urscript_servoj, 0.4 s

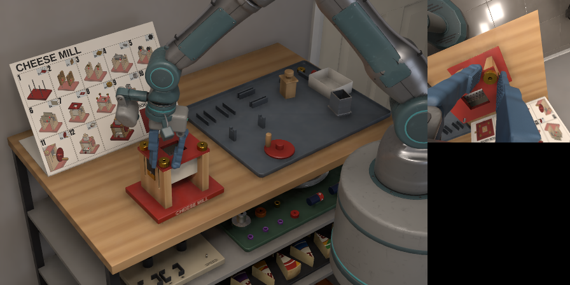R joints -50 34 103 0 37 87, 398 443 153, 7 8 -99, 59 80 10, 34. Torso joints 269. Base. Camera -759 1073 1165, 67 -46 -59, -56 -83 1
servoj([-0.8776, 0.5975, 1.7912, -0.0017, 0.6445, 1.5131])
rq_move(159)
set_torso([0.269])
set_base([0.000, 0.000, 0.0000])

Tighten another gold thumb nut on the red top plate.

servoj([-0.8655, 0.6014, 1.7829, 0.1069, 0.6781, 0.7810])
set_base([0.000, 0.000, -0.0001])
